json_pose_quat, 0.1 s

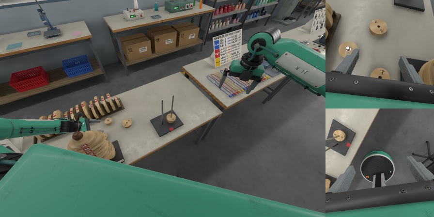R 611 -208 1234, 0 0 -100, -9 -100 0, 110. L 451 537 863, 49 -59 -64, -75 -66 3, 85. Base. Camera 128 18 1637, 59 13 -80, 22 -98 0
{"right": {"position": [0.611, -0.208, 1.234], "rotation": [0.002, -0.999, 0.043, 0.001], "gripper": 0.110}, "left": {"position": [0.451, 0.537, 0.863], "rotation": [0.186, 0.828, -0.368, 0.380], "gripper": 0.085}, "base": [0.000, 0.000, 0.000]}

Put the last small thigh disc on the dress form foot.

{"left": {"position": [0.418, 0.562, 0.835], "rotation": [0.190, 0.813, -0.405, 0.374]}}
